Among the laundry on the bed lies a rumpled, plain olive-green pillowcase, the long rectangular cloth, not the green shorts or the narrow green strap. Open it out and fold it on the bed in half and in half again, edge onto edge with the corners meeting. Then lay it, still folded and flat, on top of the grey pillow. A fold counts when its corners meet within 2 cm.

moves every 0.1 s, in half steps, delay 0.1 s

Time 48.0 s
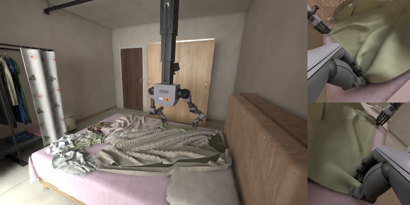C514 R664720721499600501406499533017t515523624i521557626m505552625r488555621l471552609e637631672 L544720762500600501416499554001t514463626i521447626m505446627r489445622l471447609e499654705

Rm500495500r500495500 Lt502480493i499511496m500507496r501507500
R500498500t501510499i500495499m500499499r500495500 L498498499t504467487i499517493m500509495
Rt502523495i499488496m500497497r500496500 Lt506459480i498523490m500512493
Rt503534489i499483493m500494496r500497500 Lm500513493
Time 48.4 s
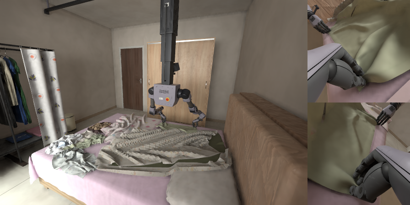C514 R664720721499600501406499533008t515528624i521554625m505548625r489549622l472549609e637632671 L544719762500600501416499554000t514462626i521448626m505447627r489452622l472452609e498654705

R502492501500502500500t503529488i499484493m500492496 L501492503
R501478503500506500500t503527488m500490496 L502480505500496500500
R501466503500508500500t503527487i499483493m500489495 L502466505500492500500
R499458502500508500500t503528487i499483493 L502458505500492500500
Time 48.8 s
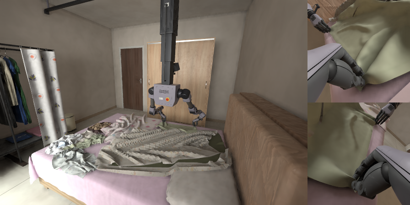C514 R665716721500600501407499536000t516536623i521550624m505548625r489547622l472548609e635636666 L544715763500600501414499552000t512462626i521449626m505446627r489453622l472452609e497654705

R501448503500508500500t503529487i499482493 L504448511500492500500
R503438508503510499500t503530486i499482492 L506442514501490498500
R504432509505510498500t503531486i498482491 L507434517504490497500
R504430504508508497500i498482491 L505430516506492496500
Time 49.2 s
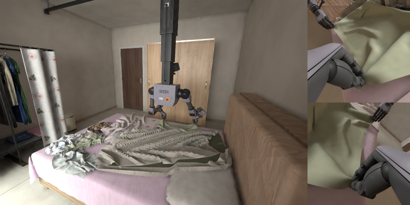C514 R665705723501600502409500542000t516535623i521549625m505548625r489547622l472548609e634640660 L545705765500600502411500546000t511461625i521450625m505446627r489453622l472452609e495654705

R506424505508506497500 L505422516508494493500
R507422508510506498500 L505420516508494493500
R507422513511508496500i498481491 L504420518508492493500
R507418513511508496500 L505416521508492493500
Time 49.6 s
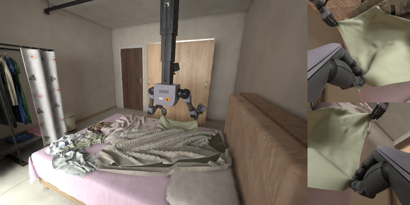C514 R667688724504600509412499547000t516535623i521549625m505548626r489547622l472548609e635643653 L546688769504600508409501541000t509460625i521451625m505446627r489453622l472452609e491653706

R505414512511508496500 L505414521508494493500
R507408513511508496500t504532485 L506408523511494492500
R507408513511508496500 L506408523511492492500
R506406514512508495500 L507408521509492491500
